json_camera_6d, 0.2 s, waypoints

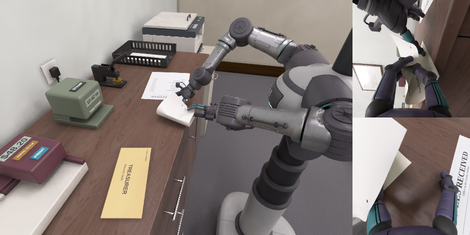R -11 -53 883, -68 67 29, -37 -67 65, 83, tips 0 -50 96, 8 49 97, -8 49 96. L 57 -32 822, -96 -18 24, 1 78 63, 0, tips 0 0 97, 8 -2 97, -8 -4 98. Camera 524, -1 -78 -62
{"right": {"position": [-0.011, -0.053, 0.883], "rotation": [-0.628, -0.331, -0.705, -0.374, -0.665, 0.646], "gripper": 0.083, "thumb": [0.000, -0.050, 0.096], "index": [0.008, 0.049, 0.097], "middle": [-0.008, 0.049, 0.096]}, "left": {"position": [0.057, -0.032, 0.822], "rotation": [0.296, -0.600, 0.743, 0.010, 0.780, 0.626], "gripper": 0.000, "thumb": [0.000, 0.000, 0.097], "index": [0.008, -0.002, 0.097], "middle": [-0.008, -0.004, 0.098]}}

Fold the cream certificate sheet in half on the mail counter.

{"right": {"position": [-0.012, -0.052, 0.885], "rotation": [-0.628, -0.324, -0.708, -0.370, -0.676, 0.638], "gripper": 0.073, "thumb": [0.000, -0.041, 0.100], "index": [0.008, 0.049, 0.097], "middle": [-0.008, 0.049, 0.096]}, "left": {"position": [0.055, -0.030, 0.820], "rotation": [0.296, -0.600, 0.743, 0.011, 0.780, 0.626], "gripper": 0.000, "thumb": [0.000, -0.009, 0.092], "index": [0.008, 0.005, 0.094], "middle": [-0.008, 0.005, 0.094]}}
